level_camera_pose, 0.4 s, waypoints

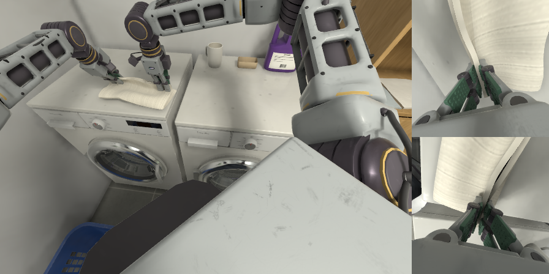R -168 368 559, 3 98 19, 13 -19 97, 5. L -383 370 615, 6 86 50, -11 51 -85, 6. Camera 423, 0 78 63, 100 0 0
R458592390503598519513481597005 L404592404506586550489551415006

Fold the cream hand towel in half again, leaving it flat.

R458592390503598519513481597016 L404593404506586551489551415006
